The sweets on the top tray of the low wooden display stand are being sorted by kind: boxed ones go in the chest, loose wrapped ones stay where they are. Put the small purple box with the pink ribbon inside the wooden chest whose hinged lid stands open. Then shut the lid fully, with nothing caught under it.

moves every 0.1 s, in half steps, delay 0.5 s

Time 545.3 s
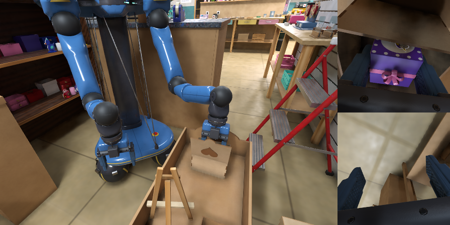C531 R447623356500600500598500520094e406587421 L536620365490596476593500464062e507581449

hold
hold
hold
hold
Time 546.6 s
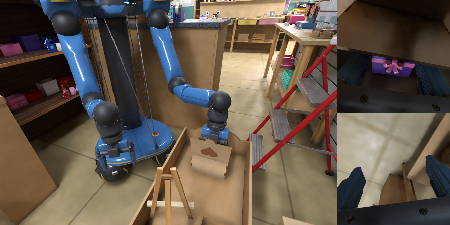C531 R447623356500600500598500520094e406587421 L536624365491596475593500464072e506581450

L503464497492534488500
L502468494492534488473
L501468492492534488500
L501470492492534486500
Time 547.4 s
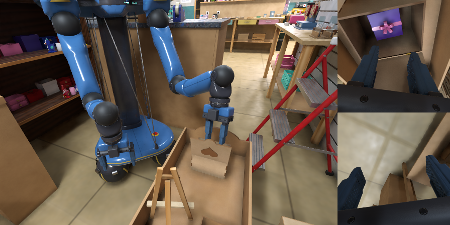C531 R447623356500600500598500520094e406587421 L537601364492595469570483431045e508579447

L496474488494532487500
L492474486493532485500
L490474486493534485500
L490476486495534485500
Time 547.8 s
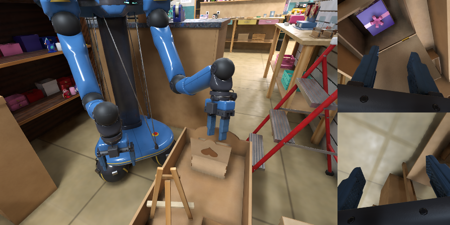C531 R447623356500600500598500520094e406587421 L537594362494593465548472417045e509577446

L489478483497534486500
L487480482497534486500
L486482482495532485500
L482484480495532485500
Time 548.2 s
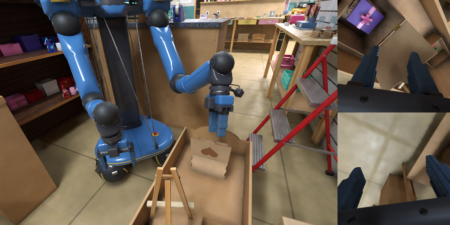C531 R447623356500600500598500520094e406587421 L536589359494592462521463409045e509576444

L479490477497532484500
L480498475499530487500
L486516475499520491500
L491532477500508496500
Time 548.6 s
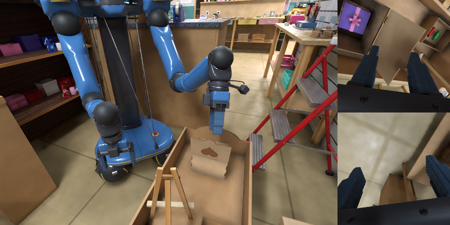C531 R447623356500600500598500520094e406587421 L533584355494592460492460409045e509573440

L496536483
L499532487
L498518493
hold
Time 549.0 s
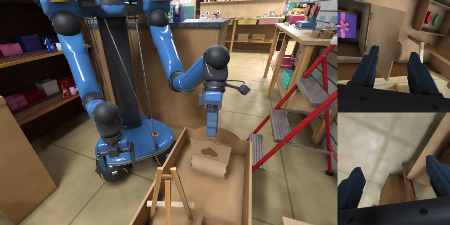C531 R447623356500600500598500520094e406587421 L529583350495591460467460414045e507571437

L500498500
hold
L501498503500500500487
L507498515
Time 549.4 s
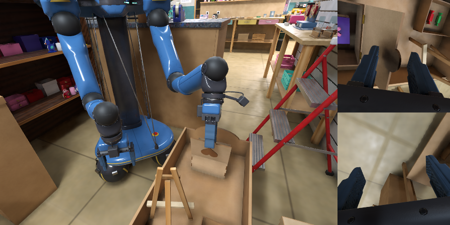C531 R447623356500600500598500520094e406587421 L528591346495591460465461415045e506571437

L513498528500502500486
L514496535499502502500
L516496538501500503497
L514498535
L515498534501500503517
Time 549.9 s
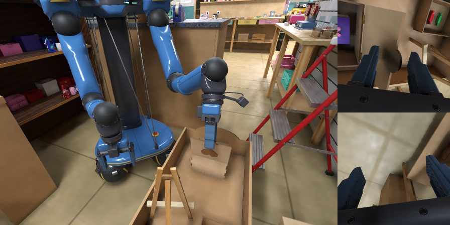C531 R447623356500600500598500520094e406587421 L528590347495591460465461415045e506572437

L512504530501502503500
L512508526502502501523
L509514521501500503500
L507520515501500503508
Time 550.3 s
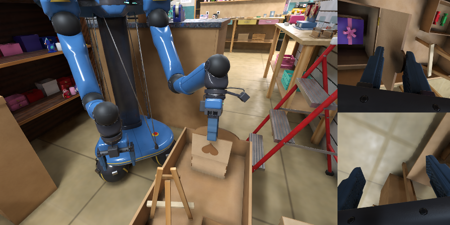C531 R447623356500600500598500520094e406587421 L532590354494591460465460415031e507575442

L508526514
L507530515500502500505
L506530517499502502500
L508530518501500503500
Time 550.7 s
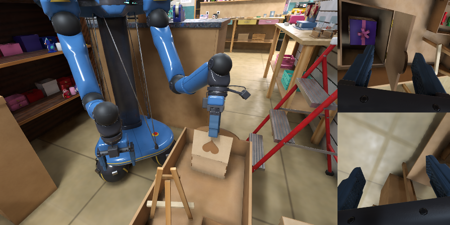C531 R447623356500600500598500520094e406587421 L534591361492591460465460415058e508577445

L508532518
L506530517
L505528515499502502500
L504526512
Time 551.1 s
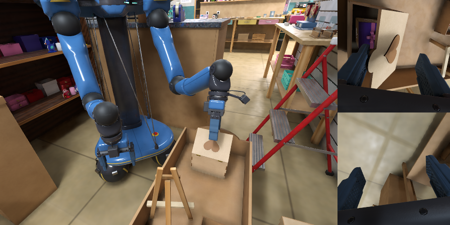C531 R447623356500600500598500520094e406587421 L536597364491591461465460415071e508580449

L504524512
L505520510
L503516508
L502514507
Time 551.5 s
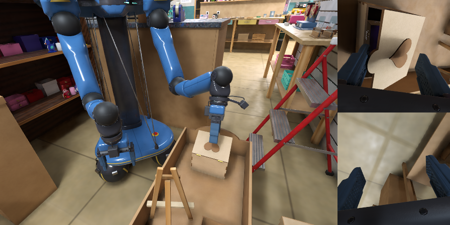C531 R447623356500600500598500520094e406587421 L538604368490592461465460415071e508583454

L502514505
L500512504
L501506503
L500502500
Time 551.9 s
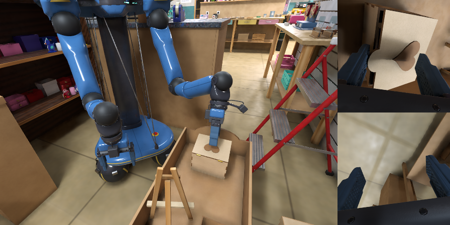C531 R447623356500600500598500520094e406587421 L539609370489591461465460415071e507585457

hold
hold
L503484510
L506466519500500500505
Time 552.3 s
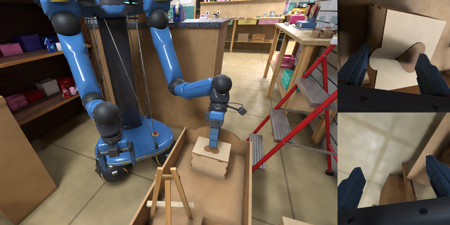C531 R447623356500600500598500520094e406587421 L539612371489591461465460415071e507586458

L503452527496498499500
L501440532493498497517
L492432538486498497500
L486430537481498495517
L487442529482500495500
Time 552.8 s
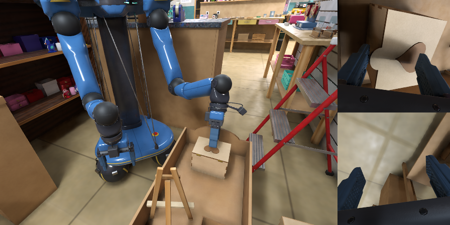C531 R447623356500600500598500520094e406587421 L539611372489591461465460415071e507586459

L488460519486500497500
L495480509
hold
L500500500
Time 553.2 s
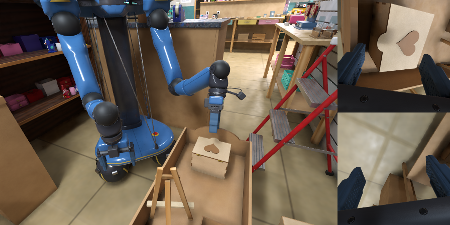C531 R447623356500600500598500520094e406587421 L539598379491589455465455418088e506588462

hold
hold
hold
hold
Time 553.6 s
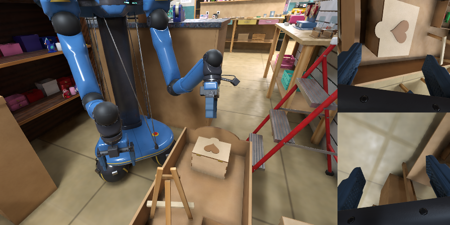C531 R447623356500600500598500520094e406587421 L537589384494584446464448423094e505590466

hold
hold
hold
hold
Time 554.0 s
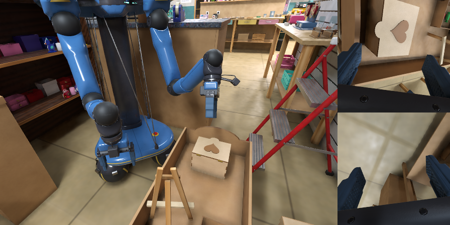C531 R447623356500600500598500520094e406587421 L537589384494584446464448423094e505590466

hold
hold
hold
hold
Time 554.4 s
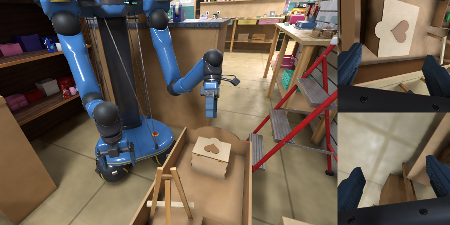C531 R447623356500600500598500520094e406587421 L537589384494584446464448422094e505590466

hold
hold
hold
hold
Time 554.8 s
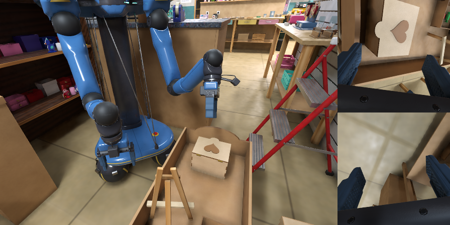C531 R447623356500600500598500520094e406587421 L537589384494584446464448422094e505590466

done
